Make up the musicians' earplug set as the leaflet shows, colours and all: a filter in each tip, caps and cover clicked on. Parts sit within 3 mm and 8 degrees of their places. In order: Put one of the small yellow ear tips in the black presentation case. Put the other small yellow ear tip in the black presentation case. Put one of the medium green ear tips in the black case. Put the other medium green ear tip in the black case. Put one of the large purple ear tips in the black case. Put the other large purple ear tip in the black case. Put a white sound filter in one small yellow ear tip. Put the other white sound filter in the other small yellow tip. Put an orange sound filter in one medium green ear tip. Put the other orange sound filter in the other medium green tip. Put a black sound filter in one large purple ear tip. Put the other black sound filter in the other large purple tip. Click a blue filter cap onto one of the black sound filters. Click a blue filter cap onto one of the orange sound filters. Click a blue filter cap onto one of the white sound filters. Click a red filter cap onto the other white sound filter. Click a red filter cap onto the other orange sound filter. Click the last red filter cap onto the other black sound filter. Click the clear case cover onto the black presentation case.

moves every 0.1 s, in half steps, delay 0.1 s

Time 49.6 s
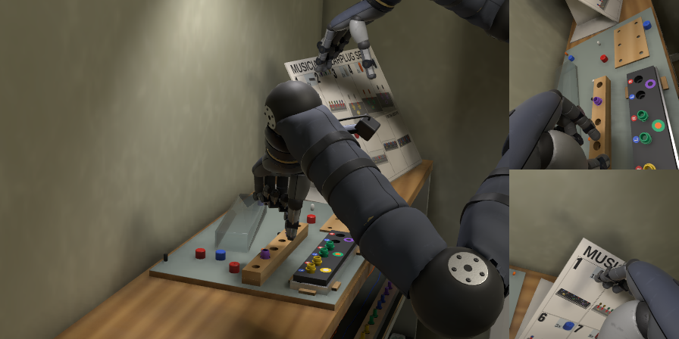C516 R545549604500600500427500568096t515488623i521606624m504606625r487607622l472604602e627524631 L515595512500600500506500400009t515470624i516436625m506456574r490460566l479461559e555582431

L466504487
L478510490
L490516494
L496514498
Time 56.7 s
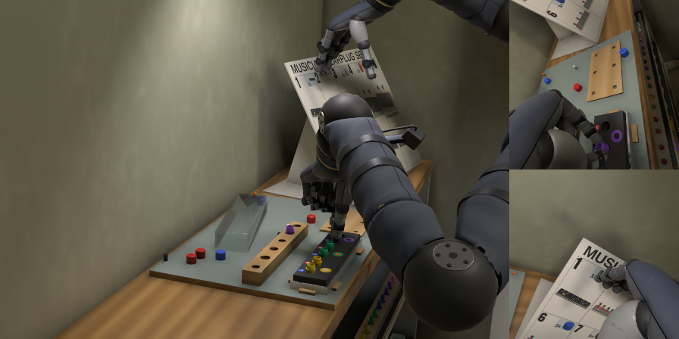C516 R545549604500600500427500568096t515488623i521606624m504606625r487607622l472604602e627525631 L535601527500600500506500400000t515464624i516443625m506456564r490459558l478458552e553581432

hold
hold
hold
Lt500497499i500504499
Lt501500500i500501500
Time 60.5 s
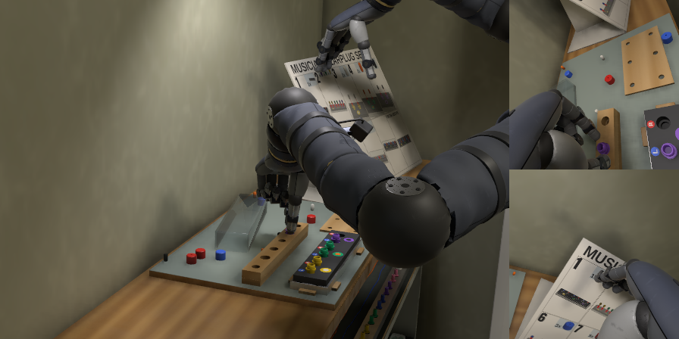C516 R545549604500600500427500568096t515488623i521606624m504606625r487607622l472604602e627524631 L518601535500600500506500400009t515471624i515436626m507457574r490460566l478461559e541566437

L500502500
hold
hold
Lt500495500i501506500
Li501507500
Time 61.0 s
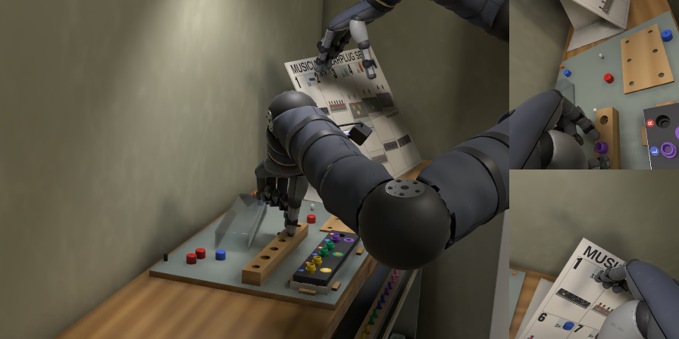C516 R545549604500600500427500568096t515488623i521606624m504606625r487607622l472604602e627524631 L518602535500600500506500400009t515471624i515436626m507457574r490460566l478461559e541566437

Lt500495500i501507500
Lt500495500i501507500
Lt500498500i500502499
Lt500496499i501506498m500500499
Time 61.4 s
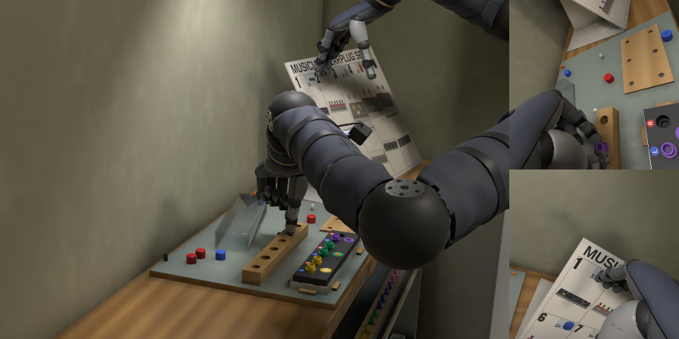C516 R545549604500600500427500568096t515488623i521606624m504606625r487607622l472604602e627524631 L518602535500600500506500400002t515466625i516442627m506457574r490460566l478461559e541566437

Lt501493497i502509496m500500497r500500497l501500497
hold
Lt501492497i501509497m500500497r500500497
Lt501492498m500500497r500500497l500500498
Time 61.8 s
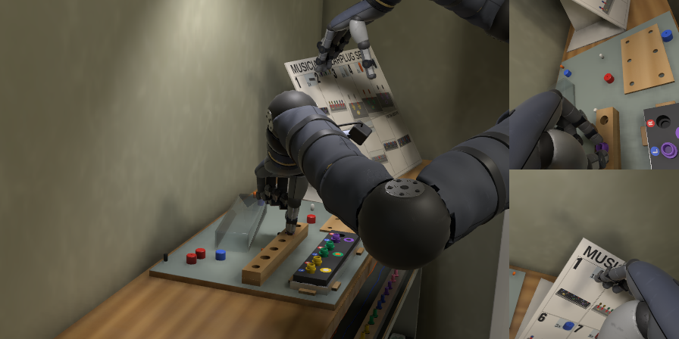C516 R545549604500600500427500568096t515488623i521606624m504606625r487607622l472604602e627524631 L518602535500600500506500400000t515465624i517444626m507456572r490460564l479461557e541566437

Lm500500497l500500498
L500498500m500500497r500500497l500500498
L500492500m500500497r500500497l500499498
L500482500
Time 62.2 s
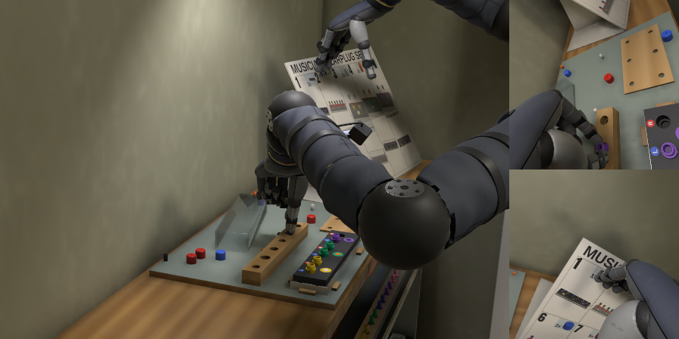C516 R545549604500600500427500568096t515488623i521606624m504606625r487607622l472604602e627524631 L518602535500600500506500400000t515465624i516444626m507456568r490460561l479461555e541566437

L500474500m500500497r500499498l500499498
L502470500
L508472500
L514476500m500499499r500499499l500499499
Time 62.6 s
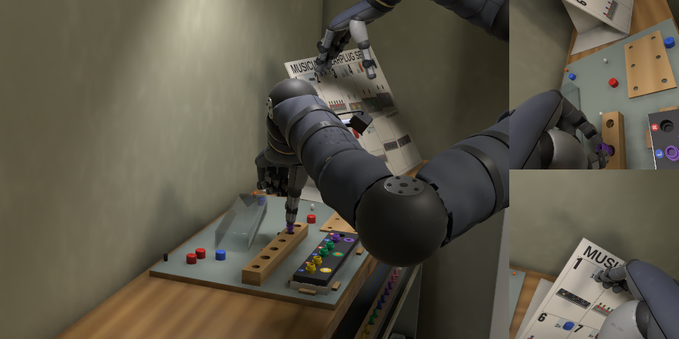C516 R545549604500600500427500568096t515488623i521606624m504606625r487607622l472604602e627524631 L518597535500600500506500400000t515465624i516444626m507456565r490459558l478460553e540565438

L524484498
L536492497
L542498497
L542498499e508482486
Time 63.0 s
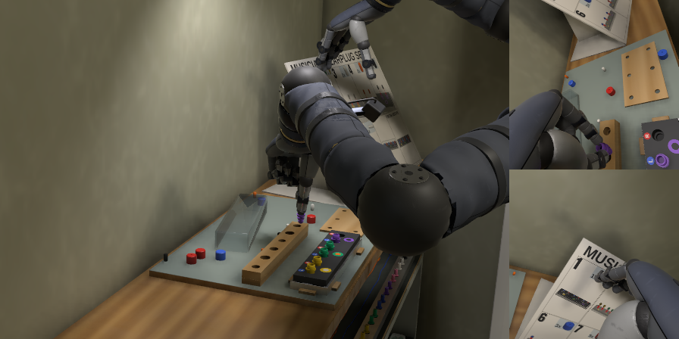C516 R545549604500600500427500568096t515488623i521606624m504606625r487607622l472604602e627524631 L523593535500600500506500400000t515465624i516444626m507455564r490458557l478459552e541561436

L540502499e508510492
L536506497e510524494
L532508495
L530508497
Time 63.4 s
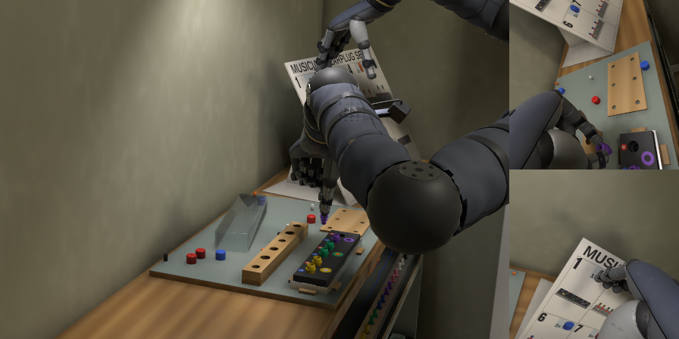C516 R545549604500600500427500568096t515488623i521606624m504606625r487607622l472604602e627524631 L532593535500600500506500400000t515465624i516444626m507455564r490458557l478459552e543562434

L526508499
L520506500
L510502500
L504500500
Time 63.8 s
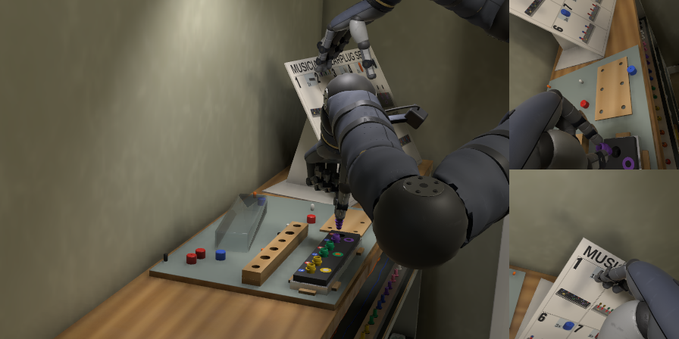C516 R545549604500600500427500568096t515488623i521606624m504606625r487607622l472604602e627524631 L537595534500600500506500400000t515465624i516444626m507455564r490458557l478459552e544565433

hold
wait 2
L500504500
L500508500
L500510500
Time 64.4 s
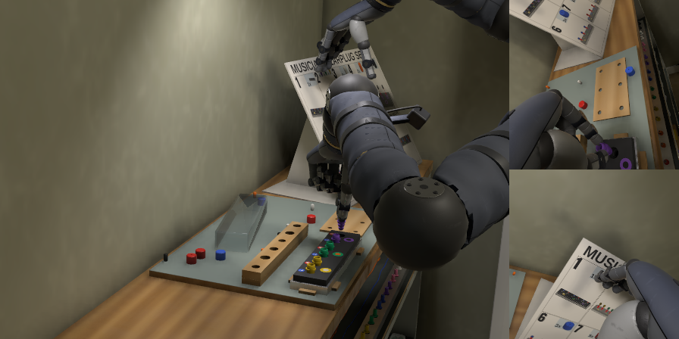C516 R545549604500600500427500568096t515488623i521606624m504606625r487607622l472604602e627524631 L538595534500600500506500400000t515465624i516444626m507455564r490458557l478459552e544565433

L500510500
L500510500
L500510500
L500510500
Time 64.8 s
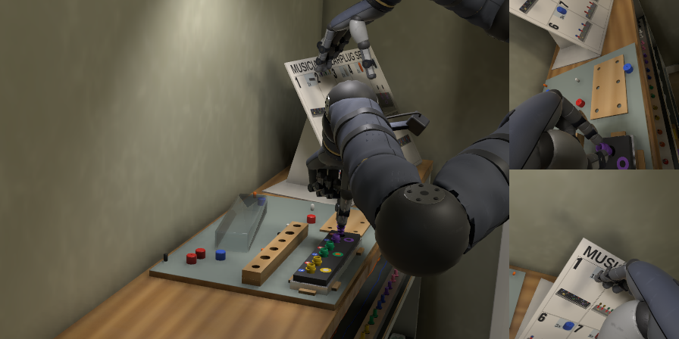C516 R545549604500600500427500568096t515488623i521606624m504606625r487607622l472604602e627524631 L538598534500600500506500400000t515465624i516444626m507455564r490458557l478459552e545567433

L502510500
L502510500
L500510500
L500508500
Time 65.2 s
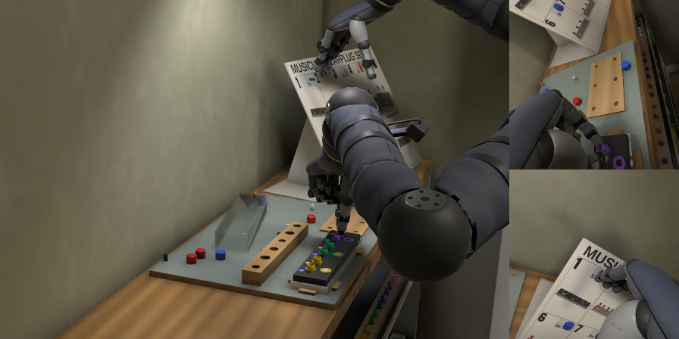C516 R545549604500600500427500568096t515488623i521606624m504606625r487607622l472604602e627524631 L538600534500600500506500400000t515465624i516444626m507455564r490458557l478459552e546568433

L500504500
L500504500
L500504500
hold
